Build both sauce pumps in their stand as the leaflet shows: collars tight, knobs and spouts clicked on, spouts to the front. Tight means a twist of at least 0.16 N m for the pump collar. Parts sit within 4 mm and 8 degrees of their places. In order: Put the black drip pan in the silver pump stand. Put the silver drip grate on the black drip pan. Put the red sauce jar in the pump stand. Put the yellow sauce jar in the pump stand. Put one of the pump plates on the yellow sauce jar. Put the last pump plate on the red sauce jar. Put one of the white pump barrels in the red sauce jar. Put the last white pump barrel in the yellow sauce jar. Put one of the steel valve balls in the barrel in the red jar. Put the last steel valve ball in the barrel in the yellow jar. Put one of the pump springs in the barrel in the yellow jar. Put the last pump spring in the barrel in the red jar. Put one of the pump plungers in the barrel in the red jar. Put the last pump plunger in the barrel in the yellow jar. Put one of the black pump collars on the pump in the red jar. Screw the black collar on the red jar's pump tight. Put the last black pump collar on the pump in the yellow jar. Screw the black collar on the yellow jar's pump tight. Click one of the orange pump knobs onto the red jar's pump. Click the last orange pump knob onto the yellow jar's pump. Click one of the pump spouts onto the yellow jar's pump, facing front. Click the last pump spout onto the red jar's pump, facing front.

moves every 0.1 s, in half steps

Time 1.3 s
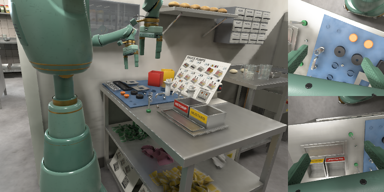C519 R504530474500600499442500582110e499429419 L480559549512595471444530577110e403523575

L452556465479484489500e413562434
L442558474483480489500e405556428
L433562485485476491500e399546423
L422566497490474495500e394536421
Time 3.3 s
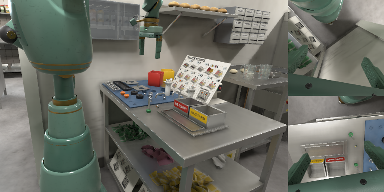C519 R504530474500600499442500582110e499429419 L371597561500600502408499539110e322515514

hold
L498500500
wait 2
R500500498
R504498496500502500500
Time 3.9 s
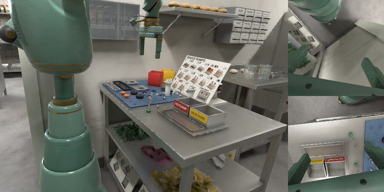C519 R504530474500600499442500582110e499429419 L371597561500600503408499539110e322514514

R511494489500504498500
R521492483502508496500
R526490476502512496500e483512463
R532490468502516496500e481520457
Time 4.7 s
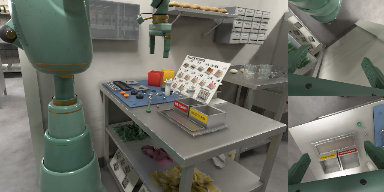C519 R515528463503600503458498591110e491436402 L371597561500600503408499539110e322514514

R518510471508516505500e472564448
R511518481511514509500e477574457
R504524498513508511500e482588467
R497528516515502513500e493596482
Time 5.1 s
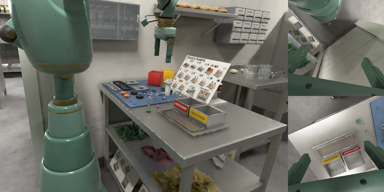C519 R517531459497599511468488594110e486452393 L371597561500600503408499539110e322514514

R492532537515496515500e500604498 Le500500500
R486532559515490515500e511604517
R483528581517482513500e521604537
R481520598515474511500e532592556
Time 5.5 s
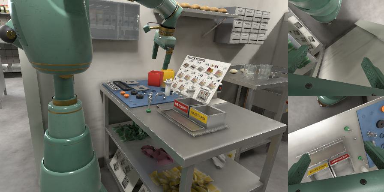C519 R515537471486596522463474589110e488474396 L371597561500600503408499539110e322514514

R479510608513466509500e541580575
R478496618512460505500e546564589
R476486620510456501500e549546601
R476476618506454496500e551526609
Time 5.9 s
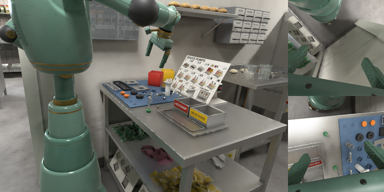C519 R510538494474594524441465573110e497488414 L371597561500600503408499539110e322514514

R478468612503452490500e550508613
R479462604499452486500e546492613
R480458596497452484500e540478610
R484454583495456480500e531468604
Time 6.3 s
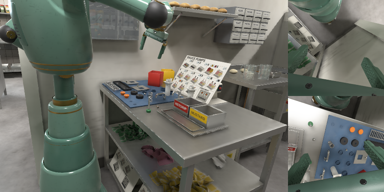C519 R506532514475595516420470551110e507487438 L371597561499600503408498539110e322514514

R487454573495460478500e524460593
R488456561494464476500e518456583
R491460551492468476500e511458573
R495462542493472478500e506458562
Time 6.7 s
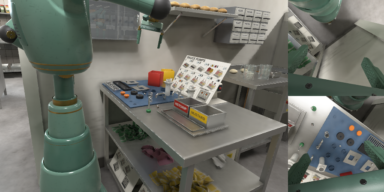C519 R504521530489599505404488524110e510478456 L371597561499600503408499539110e322514514

R496468534493478482500e503462550
R498474524495484486500e502468534
R499482516497490490500
R501490508498494494500
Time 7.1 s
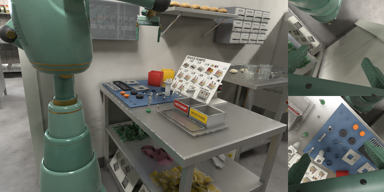C519 R503516536499600500401499512110e511471465 L371597562500600503408499539110e322514514

hold
hold
hold
R500502500 L500502500
R498510500e504494498 L500510500e508510493
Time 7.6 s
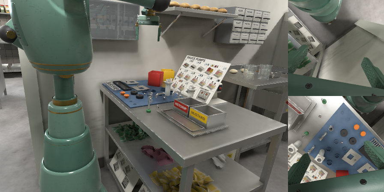C519 R503516536500600499401500511110e511471465 L371597561500600503408499539110e322514514

R498522500e506496496 L500522500e511522489
R500532500e506506496 L500532500e511534489
R502542500e506518498 L500542500e509540491
R500552500e506528498 L500552500e510544495
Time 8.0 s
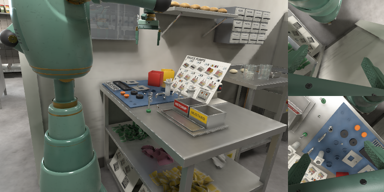C519 R503523536500600499401500511110e512472465 L371604561500600503408499539110e324521512

R500554500e506532498 L500554500e510544497
R500546500e506532500 L500546500e508542495
R500542500e506532500 L500542500e508540495
R500542500e506534500 L500542498e506540496
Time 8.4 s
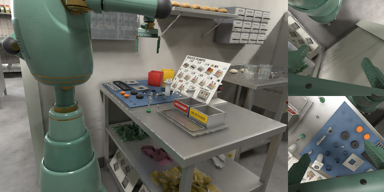C519 R503533536500600499401500511110e513479465 L371615561499600503408499539110e326530511

R500542500e506534500 L500544500e506540498
R500542500e506534500 L498540500e506540498
R500540500e506534500 L500540500e506540498
R498546498e506538502 L500546498e506542498
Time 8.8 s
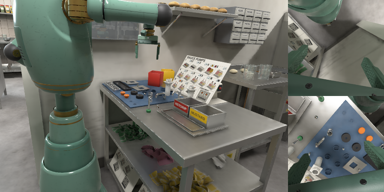C519 R504542536500600499401500511110e514486465 L370624561499600502408498539110e327538511

R498546500e506538502 L500546500e508542497
R500546500e506536502 L500546500e508542499
R500542500e508534501 L500542500e506540500
R500544500e508536501 L500544500e506540500
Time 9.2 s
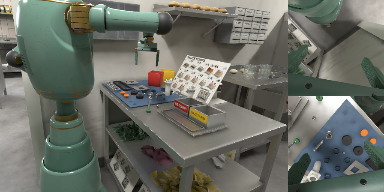C519 R503552536500600499401500511110e516494465 L371634561500600502408499539110e328547510

R500542500e508536501 L500544500e508538497
R500542500e508534501 L500542500e508538497
R500538500e508530501 L500538500e508536497
R498532498e508526501 L500532500e506532496
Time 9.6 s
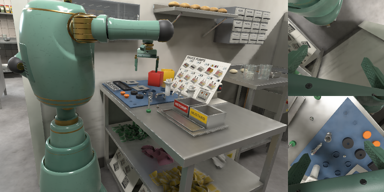C519 R503560536500600499401500511110e517501466 L371642561499600503408499539110e330555510

R498518498e506514500 L500522500e506524494
Re502502500 Le506512496
R500500500
hold
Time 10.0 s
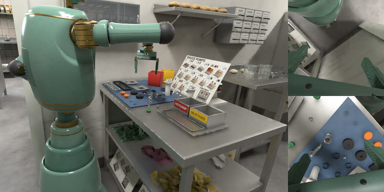C519 R503563536500600499401500511110e518503466 L371645562500600503408499539110e331557509

hold
hold
hold
Le487500513
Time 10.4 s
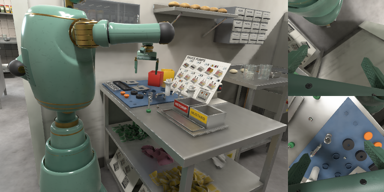C519 R503563536500600499401500511110e518503466 L371645561500600503408499539110e331558509

Le470500528
Le464498533
hold
hold
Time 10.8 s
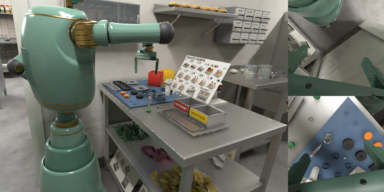C519 R503563536500600499401500511110e518503466 L371645561499600503408498539110e325557514

hold
hold
hold
B500501502
B500505511
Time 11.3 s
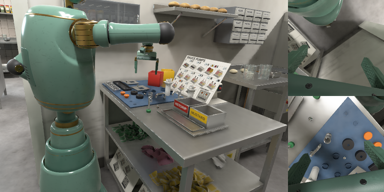C519 R503563536500600499401500511110e518503466 L370645561500600503408499539110e325557514

B501512527
B501520543
B501526556
B501530566
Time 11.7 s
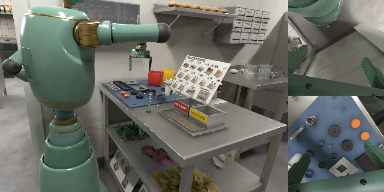C519 R492563559500600499400500497110e517503487 L357645565499600503403498526110e320557512

B502532570
B501532569
B501529564
B501524553
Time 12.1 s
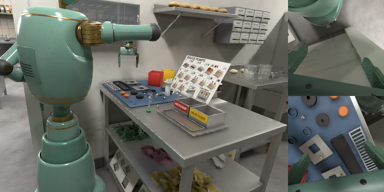C519 R473564584501600499402500480110e509503521 L339646567499600502400499509110e311557508

B501518539
B501510522
hold
hold
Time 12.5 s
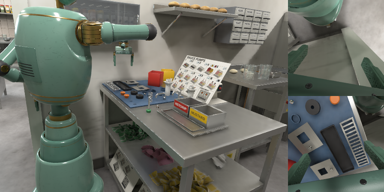C519 R464563594501600499404500472110e504503534 L332645567499600502400499501110e308557506

hold
hold
hold
hold
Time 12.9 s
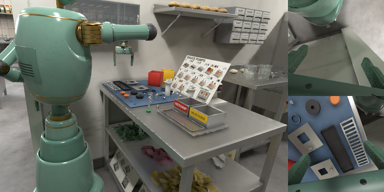C519 R464563594501600499404500472110e504503534 L332645567499600502400499502110e308557506

hold
R498502500500496500500
R498504500500490500492
R498512500500480500500
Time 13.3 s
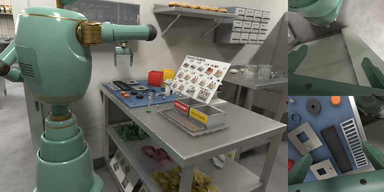C519 R464564594501600499405500468102e504503534 L332645567499600502400499502110e308557506

R496524500500472500500
R496548498502476500500
R496564498502484500500
R498558498500492500500
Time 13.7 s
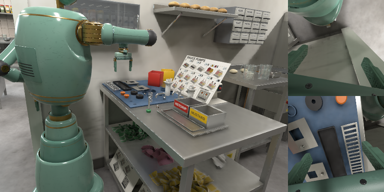C519 R463575593501600500411500453102e504511534 L332645567499600502400499502110e308557506

R500540500500496500503
R502520500
R500506498500500500495
hold
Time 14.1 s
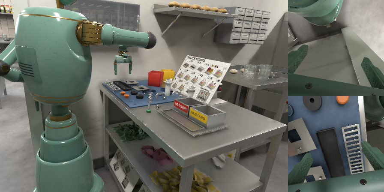C519 R463579593501600499412500453100e504514534 L332645567499600502400499502110e308557506

hold
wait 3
R496504506502500500494
R493512515502500500477
R488524525500500500500
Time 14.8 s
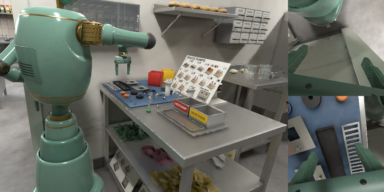C519 R462580595501600500412501453077e503515535 L332645567499600502400499502110e308557506

R482534533500500500475
R477544546
R471552552500500500477
R470556556
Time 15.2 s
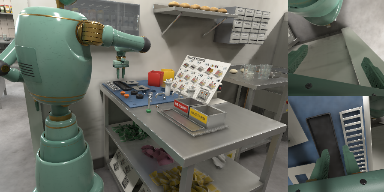C519 R458589604500600499412500453028e497521544 L332645567499600502400499502110e308557506

R470556554502500498488
R475550544
R484544529502500500500
R493542517
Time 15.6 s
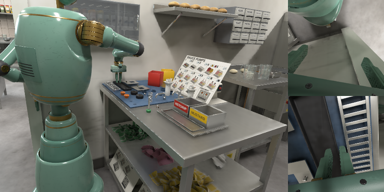C519 R453601613501600499412500453016e487528551 L332645567499600502400499502110e308557506

R496540506
R498530502
R498518500
R500508500
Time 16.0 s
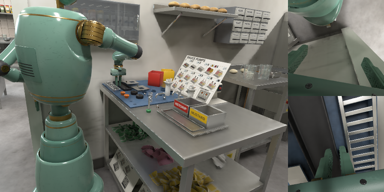C519 R452606614501600500412501453016e485532552 L332645567499600502400499502110e308557506

hold
R500500500
R500500500500500500484
hold
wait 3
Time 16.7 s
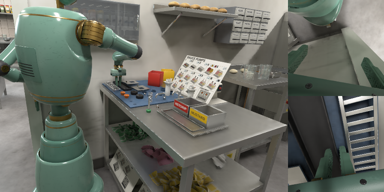C519 R453606614501600500412501453005e485533552 L332645567499600502400499502110e308557506

hold
hold
hold
R500484498
R502466496
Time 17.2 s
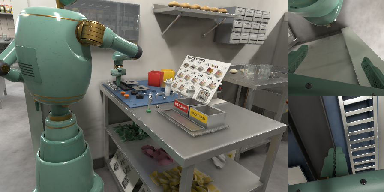C519 R453606614501600500412501453002e485532552 L332645567499600502400499502110e308557506

R505440488
R514422477
R531428452
R545448429
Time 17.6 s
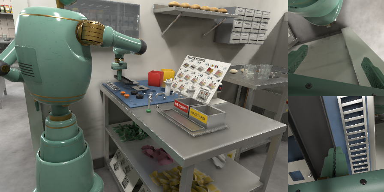C519 R456592609501600501412501453002e493524547 L332645567499600502400499502110e308557506

R554468412
R558478404
R559482400
R559480398
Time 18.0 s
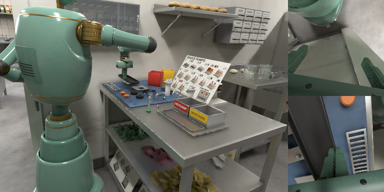C519 R468587590501600501412501453002e506519529 L332645567499600502400499502110e308557506

R559480400
R558482404
R560486406
R562490406
